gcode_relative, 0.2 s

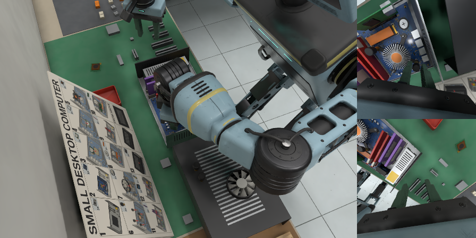R 401 -278 955, -1 0 -100, 70 -71 -1, 43. L 462 -11 859, 0 0 -100, 70 71 0, 23. Base. Camera 668 400 1641, -24 -45 -86, -87 50 -2

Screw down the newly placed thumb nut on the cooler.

T2 G91 G1 X0.0 Y0.4 Z0.3 A0.0 B0.0 C24.9 S22.8
